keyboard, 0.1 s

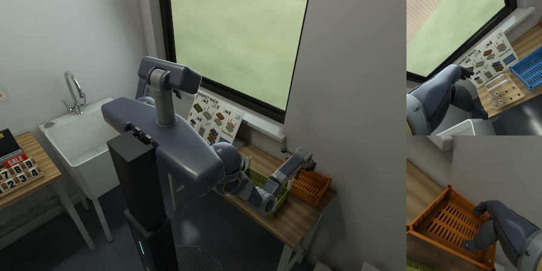R 491 1019 965, 0 100 -1, 66 1 75, 76, tips 15 1 124, 24 92 125, 6 92 125, -10 41 66, -22 39 59. L -196 738 1267, 0 100 0, -72 0 -70, 96, tips 15 12 123, 21 -106 124, 4 -106 125, -13 -107 122, -28 -104 102. Base. Camera 1138, -2 62 79, 100 3 0

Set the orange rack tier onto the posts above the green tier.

R> d1 f1 w1
